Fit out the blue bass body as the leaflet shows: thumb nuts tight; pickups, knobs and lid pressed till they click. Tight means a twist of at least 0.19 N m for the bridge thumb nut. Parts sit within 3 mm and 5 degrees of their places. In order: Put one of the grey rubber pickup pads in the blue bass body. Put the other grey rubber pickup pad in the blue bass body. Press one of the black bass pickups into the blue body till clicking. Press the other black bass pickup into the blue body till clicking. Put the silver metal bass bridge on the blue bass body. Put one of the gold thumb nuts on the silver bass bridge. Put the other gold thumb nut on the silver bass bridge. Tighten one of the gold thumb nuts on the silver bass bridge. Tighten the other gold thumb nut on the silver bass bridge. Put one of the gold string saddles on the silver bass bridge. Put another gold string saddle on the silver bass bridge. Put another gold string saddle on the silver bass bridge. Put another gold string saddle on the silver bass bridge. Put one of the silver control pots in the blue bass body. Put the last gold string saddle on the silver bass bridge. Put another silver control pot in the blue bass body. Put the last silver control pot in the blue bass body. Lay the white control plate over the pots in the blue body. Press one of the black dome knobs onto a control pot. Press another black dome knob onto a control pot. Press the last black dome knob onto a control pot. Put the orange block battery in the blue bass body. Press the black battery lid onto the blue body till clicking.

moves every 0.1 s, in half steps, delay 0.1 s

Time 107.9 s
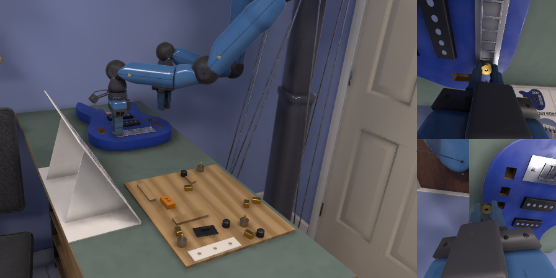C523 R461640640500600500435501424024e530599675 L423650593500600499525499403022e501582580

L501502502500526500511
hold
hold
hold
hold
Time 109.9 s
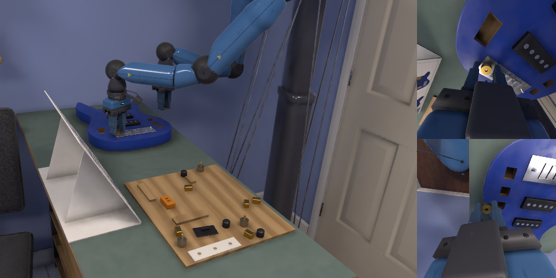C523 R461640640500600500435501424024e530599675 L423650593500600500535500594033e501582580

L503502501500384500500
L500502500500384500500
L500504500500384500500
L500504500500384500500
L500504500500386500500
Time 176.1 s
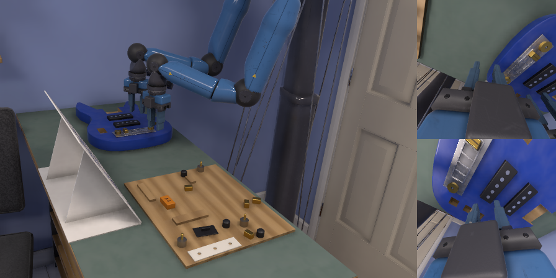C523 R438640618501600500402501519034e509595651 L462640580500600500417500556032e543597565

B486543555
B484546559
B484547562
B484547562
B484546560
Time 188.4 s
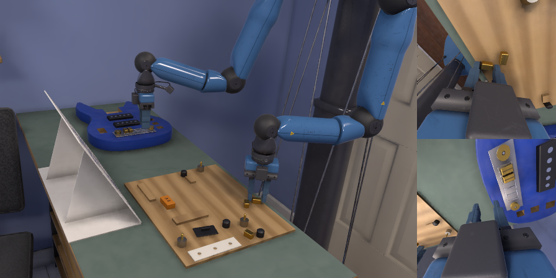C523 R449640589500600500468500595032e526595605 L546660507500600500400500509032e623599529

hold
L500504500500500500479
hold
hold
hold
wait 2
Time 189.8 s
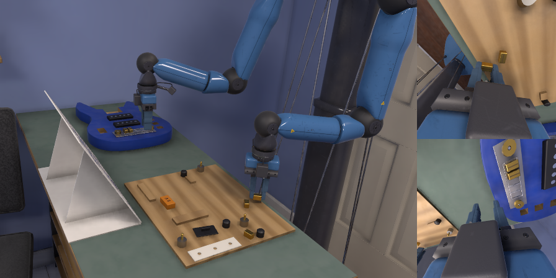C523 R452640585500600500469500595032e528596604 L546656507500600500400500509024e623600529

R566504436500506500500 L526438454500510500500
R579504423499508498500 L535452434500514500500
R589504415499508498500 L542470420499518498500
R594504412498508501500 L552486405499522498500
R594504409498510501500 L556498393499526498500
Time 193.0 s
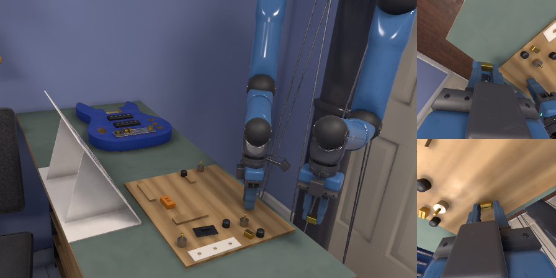C523 R539660501501600500499500600032e549594580 L573640456500600500412500548024e618599520

hold
hold
hold
hold
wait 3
R501496502
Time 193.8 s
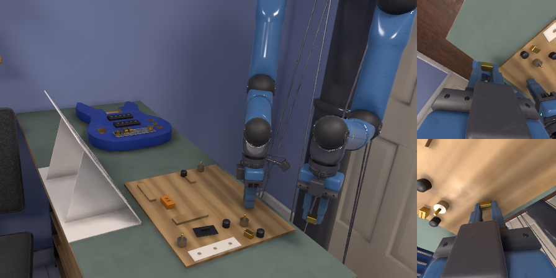C523 R539660501501600500499500600024e549594580 L573640456500600500412500548024e618599520

R498484501
R491466501498496501500 L496502505
R481450500500492500500 L493502511
R468440501500488500500 L487504520
R456438501500484500500 L478504530
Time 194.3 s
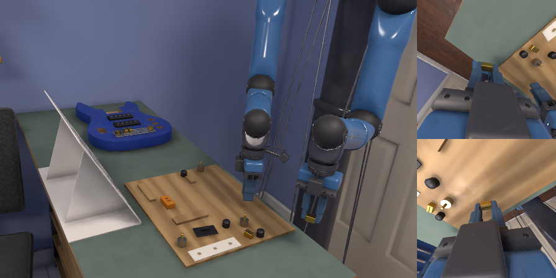C523 R537653501500600500496500600024e548594580 L572640457500600500412500548024e618599520

R444450501501480502500 L470502542
R436466502501476502500 L463502551
R436484502500476500500 L461504555
R439496500500478500500 L461504552501500502500
R451502500501482502500 L466502544
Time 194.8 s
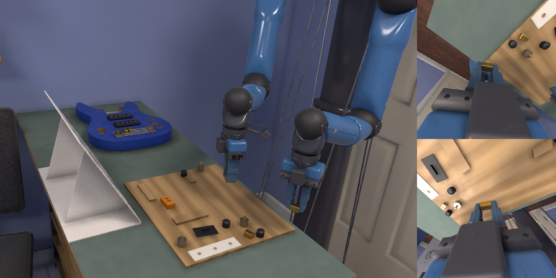C523 R520640501501600499474501597024e542593577 L562640471501600500412501548024e619599524

R463502501501486502500 L474502537
R479502501500492500500 L483504527
R491502501500496500500 L491504515
hold
hold
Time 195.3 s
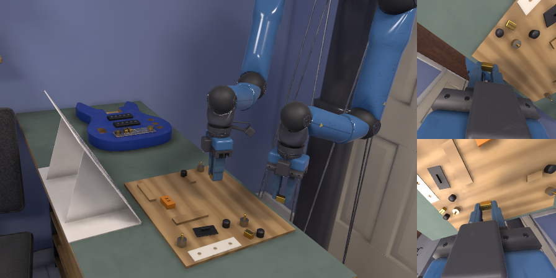C523 R512640501500600500465500594024e540592576 L557640478500600500412500548024e619599525

R500504500
hold
B500499499
B501494492
B501485480
B502475466
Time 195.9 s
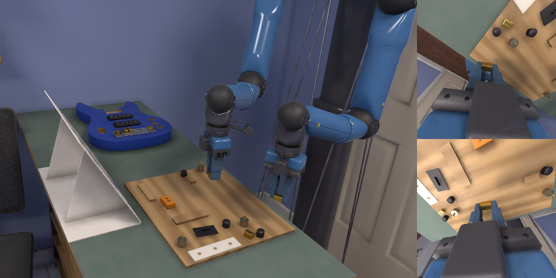C523 R509640505500600501468499595024e538592580 L552640481499600501414499550024e615599527

B502466453
B503458442
L494502509 B503453435
B502450430
B501450429
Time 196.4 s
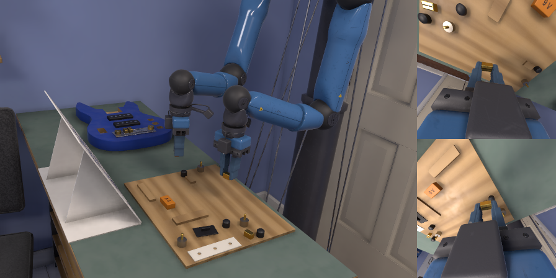C523 R480640542500600500487500599024e526592604 L518640509500600500425500566024e593599539

B502451431
B502454435
B502460443
B502468453
B502476466
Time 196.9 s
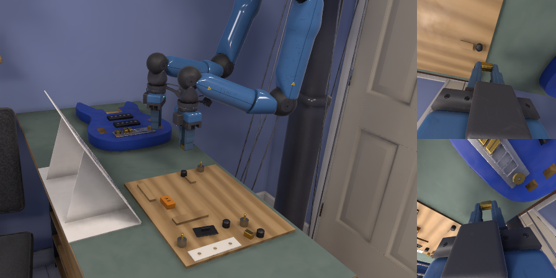C523 R458640593500600499512501599024e517592643 L487640552500600500444500583024e565599563

B501486480
hold
hold
hold
hold
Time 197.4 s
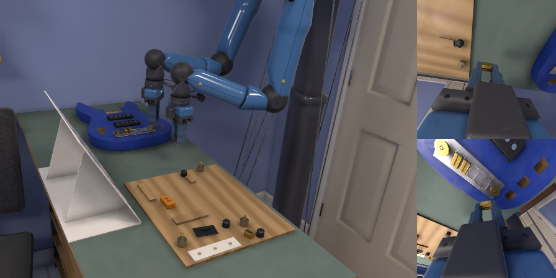C523 R455640603500600500517500599024e516592653 L482640560500600500448500585024e559599570

hold
hold
hold
hold
hold
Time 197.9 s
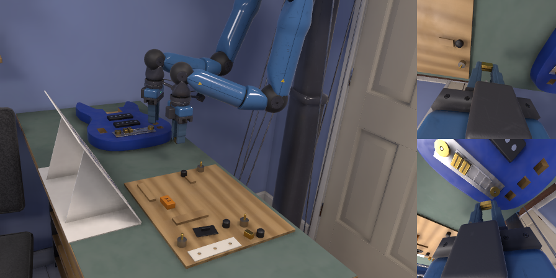C523 R455640603500600500517500599024e516592653 L482640561500600500448500585024e559599570

hold
R493502500500492500500 L497502507
R485504502500482500500 L493504516
R475504501500468500500 L492504521
R464502499500458500500 L490504525
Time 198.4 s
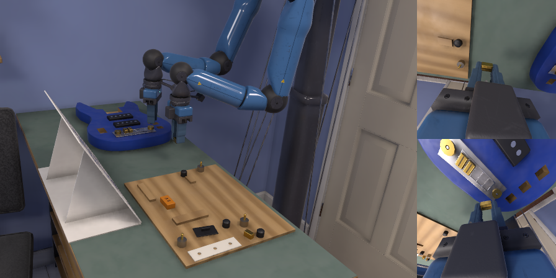C523 R453640603500600500507500600024e515591652 L481640562500600500448500585024e559599570

R460502496500454500500 L490502525
R460504496500452500500 L489502523
R461508498500452500500 L489504523
R464512499498454501500 L491504524
R473512498499464503500 L494502518
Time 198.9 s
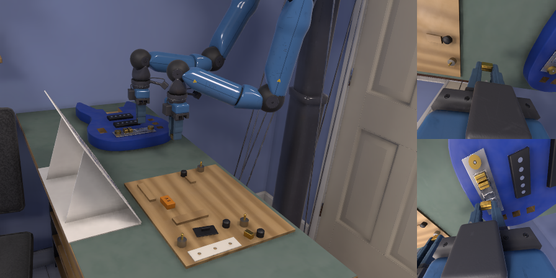C523 R441641602501600500458500591024e506586649 L478640570500600500448500585024e556599571

R481512500501476502500 L496502509
R491510501
R499510498500498500500
hold
hold
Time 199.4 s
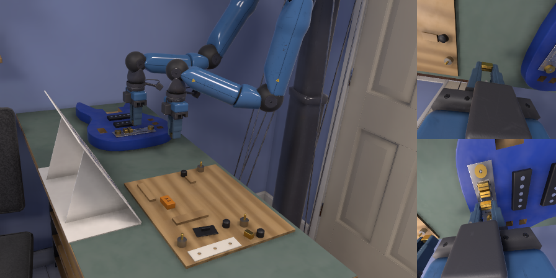C523 R439643602500600500449500586024e504584648 L477640571500600500448500585024e555599571

hold
R501504502
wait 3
R499512503
R499524503
R499528503
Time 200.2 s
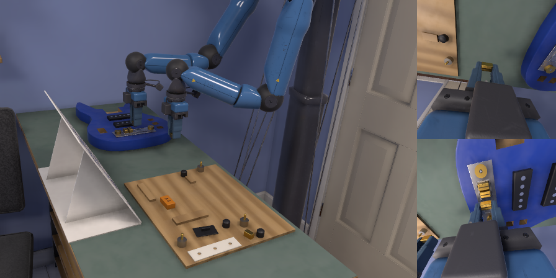C523 R439645602500600500449500586024e504585648 L477640571500600500448500585024e555599571

R499526503
R500520500
R502516499
R500510500
hold
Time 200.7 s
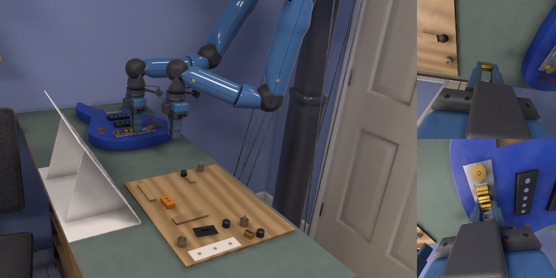C523 R438650602500600500449500586024e503584648 L477640571500600500448500585024e555599571

hold
hold
R500504500500500500514
R500504500500500500508
hold
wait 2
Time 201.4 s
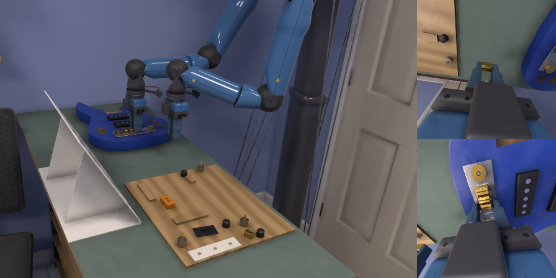C523 R438650602500600500449500586038e503584648 L477640571500600500448500585024e555599571

R501496502
R501486502
R498474508 L496504505
R493466516 L491504508
R487468529 L483502518
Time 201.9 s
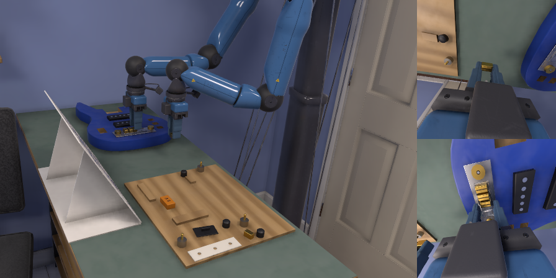C523 R438646603500600500449500586032e504585648 L477640571500600500448500585024e555599571

R483476541 L474502526
R478488556500502500500 L464504536
R471498567500502500486 L453504545
R466504578 L442502555
R464504586500502500500 L437502562
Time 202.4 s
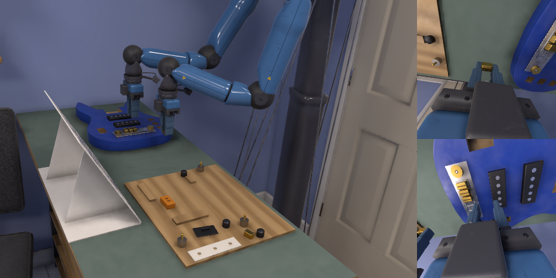C523 R433640616500600500450500586032e503586654 L468640579500600500448500585024e546597573

R463504589 L433502567
R465504588 L432502565
R468504578501502502500 L440502558
R473502566 L449502550
R478502551 L460506539
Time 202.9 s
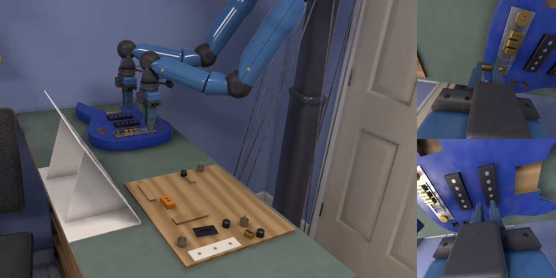C523 R422640641500600499451500587018e499586664 L449640598500600500448500585024e525589581

R482502539 L469512531
R488502526500502500500 L479514520
R495504515 L487512510
R500504507 L496510505
L499508503
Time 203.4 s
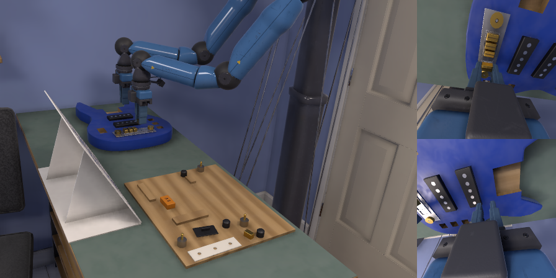C523 R418640649500600499452501588018e497585666 L443642604500600500448500585024e520586583

R500502500
L500504500
hold
hold
hold
L501514497
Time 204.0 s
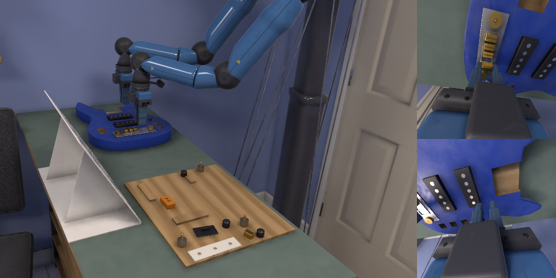C523 R418640649500600500452500588018e497585666 L442643605500600500448500585024e520586584

L501524497
L501526497
L500524500
L500522500
L500518500
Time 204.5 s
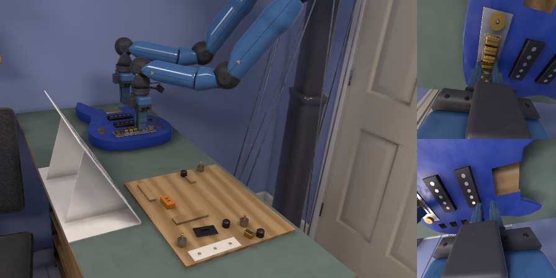C523 R418640649500600500452500588018e497585666 L442648604500600500448500585024e519586583

L500510500
hold
hold
L500504500500500500515
L500504500500500500508
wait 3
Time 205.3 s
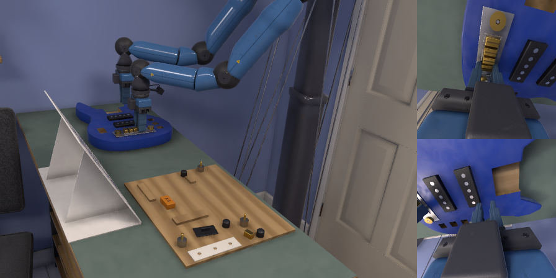C523 R418640649500600499452500588018e497585666 L442650604500600500448500585024e519585583

hold
R501504497 L503498501
R501504490 L503490501
R499502479 L504480500500502500500
R498502466 L508468498500506500500
